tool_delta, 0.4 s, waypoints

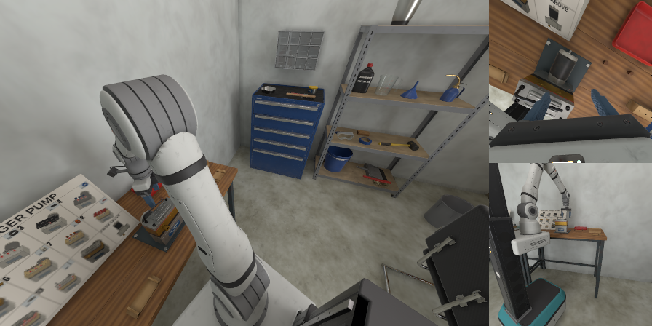R -365 528 419, 0 100 0, -24 0 97, 80. Base. Head -51 40. Camera 1496, 0 65 76, 100 0 0

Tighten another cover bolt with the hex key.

R469423501500500501500 B500500500
